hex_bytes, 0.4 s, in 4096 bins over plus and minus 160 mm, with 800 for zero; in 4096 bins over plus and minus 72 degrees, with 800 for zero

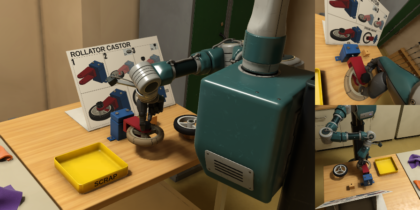R -10 599 1110, 0 100 0, 18 0 98, 53, tips 15 13 124, 23 81 125, 6 81 125, -10 40 66, -21 39 60. Base. Camera 1538, 2 44 90, 100 -5 0

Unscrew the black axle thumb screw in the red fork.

7D57FE85B7F58037E8B557FD85680180079B8018007A1804800800800800800800800800800
